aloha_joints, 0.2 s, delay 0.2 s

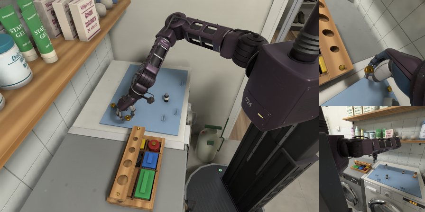R joints 93 62 -119 110 44 -43 67, 509 -247 962, 0 0 -100, 100 8 0, 18, tips 12 23 105, 18 55 106, 4 54 105, -8 33 55, -18 33 51. Torso joints 749. Base. Camera 520 323 1603, -18 -67 -72, -96 27 -1
[1.623, 1.087, -2.076, 1.913, 0.770, -0.748, 1.173, 0.23, 0.012, 0.023, 0.105, 0.018, 0.055, 0.106, 0.004, 0.054, 0.105, -0.008, 0.033, 0.055, -0.018, 0.033, 0.051, 0.749, 0.000, 0.000, 0.000]

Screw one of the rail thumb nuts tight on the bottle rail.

[1.606, 1.055, -2.015, 2.117, 0.695, -0.950, 1.340, 0.04, 0.014, 0.036, 0.102, 0.017, 0.045, 0.102, 0.004, 0.050, 0.105, -0.008, 0.033, 0.055, -0.018, 0.033, 0.051, 0.749, 0.000, 0.000, 0.000]
